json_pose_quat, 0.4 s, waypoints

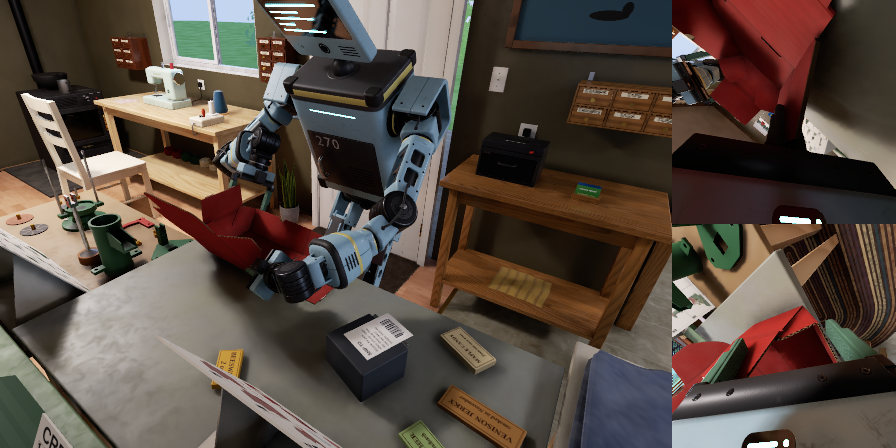R 394 -158 893, 51 1 -86, -81 33 -48, 110. L 586 66 851, -22 -90 -37, 85 0 -52, 3. Base. Camera 1112 695 1424, -72 -50 -48, -58 81 2
{"right": {"position": [0.394, -0.158, 0.893], "rotation": [0.217, -0.557, 0.787, -0.150], "gripper": 0.110}, "left": {"position": [0.586, 0.066, 0.851], "rotation": [0.203, 0.473, 0.678, -0.526], "gripper": 0.003}, "base": [0.000, 0.000, 0.000]}

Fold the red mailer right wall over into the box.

{"right": {"position": [0.398, -0.157, 0.894], "rotation": [0.230, -0.560, 0.781, -0.155]}, "left": {"position": [0.583, 0.064, 0.852], "rotation": [0.231, 0.488, 0.671, -0.509], "gripper": 0.000}}
